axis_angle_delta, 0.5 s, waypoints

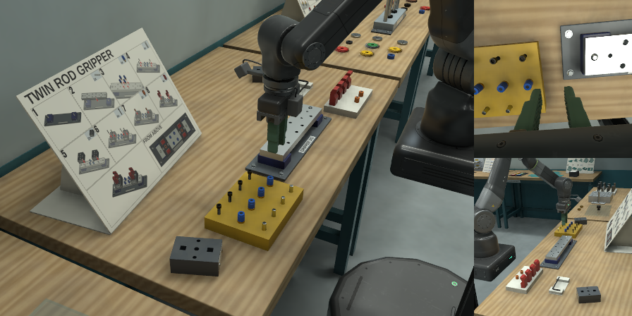R 378 363 108, 0 -1 -100, 1 -100 1, 28. Base. Camera 53 1173 616, 39 -75 -53, -88 -47 1

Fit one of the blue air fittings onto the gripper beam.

position: -0.8 3.9 -3.8; rotation: 0.82 -0.55 0.15 0.1; gripper: 2.6
base: 0.0 0.0 0.0
